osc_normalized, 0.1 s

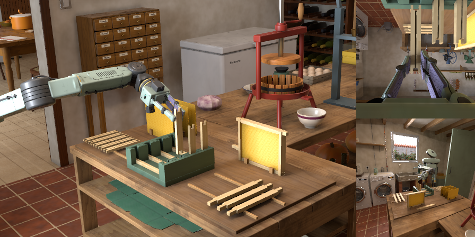R 906 -277 1057, 43 -80 -43, 88 48 0, 23. Base. Camera 645 -1891 1583, 16 94 -31, 98 -18 -5

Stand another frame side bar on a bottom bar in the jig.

[0.002, 0.002, -0.004, 0.000, -0.005, 0.001, 1.00, 0.000, 0.000, 0.000]
